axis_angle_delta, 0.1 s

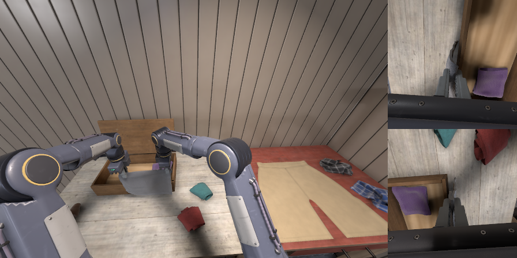R 508 97 238, 0 0 -100, -100 1 0, 7. L 510 316 226, 0 0 -100, 100 -1 0, 10. Base. Camera 62 -5 795, 83 -6 -56, -8 -100 0

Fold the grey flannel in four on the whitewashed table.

right position: -0.3 -0.1 -1.7; rotation: -0.98 0.18 0.00 0.6; gripper: 0.7
left position: -0.4 0.1 -1.6; rotation: 0.93 -0.35 0.09 0.1; gripper: 0.5
base: 0.0 0.0 0.0
